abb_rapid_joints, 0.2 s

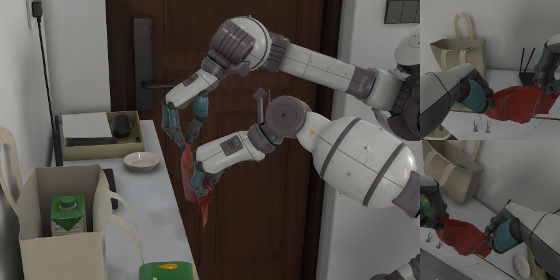R joints 143 14 -84 79 -107 86 -119, 850 117 1154, 0 0 -100, 100 7 0, 0, tips 23 54 150, 35 67 155, 6 63 152. L joints 127 61 -71 104 72 -67 75, 836 264 1109, 20 -48 -86, -94 -34 -4, 0, tips 21 -46 154, 30 -63 155, 6 -58 154. Torso joints 307. Camera 1044 1404 1679, -18 -91 -37, -98 19 1
T_ROB_R: MoveAbsJ [143.1,14.3,-83.9,79.2,-106.9,85.6,-118.9], vmax, fine, tool0;
T_ROB_R: g_MoveTo 0.0;
T_ROB_R: Set_thumb [22.7,54.4,150.4];
T_ROB_R: Set_index [35.4,67.5,154.8];
T_ROB_R: Set_middle [6.4,63.4,151.8];
T_ROB_L: MoveAbsJ [126.7,61.0,-71.3,104.4,71.5,-67.2,75.1], vmax, fine, tool0;
T_ROB_L: g_MoveTo 0.0;
T_ROB_L: Set_thumb [21.2,-45.9,154.1];
T_ROB_L: Set_index [30.3,-63.0,155.1];
T_ROB_L: Set_middle [5.9,-58.5,153.6];
Set_torso [307.1];

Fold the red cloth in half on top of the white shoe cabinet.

T_ROB_R: MoveAbsJ [142.1,14.8,-84.0,80.0,-107.2,84.4,-119.1], vmax, fine, tool0;
T_ROB_R: Set_thumb [25.7,78.2,138.7];
T_ROB_R: Set_index [28.8,46.9,144.7];
T_ROB_R: Set_middle [6.8,57.9,148.8];
T_ROB_L: MoveAbsJ [127.9,59.4,-71.8,101.4,73.9,-69.5,64.4], vmax, fine, tool0;
T_ROB_L: Set_thumb [25.4,-83.5,137.2];
T_ROB_L: Set_index [28.1,-37.6,143.2];
T_ROB_L: Set_middle [6.9,-49.8,148.6];
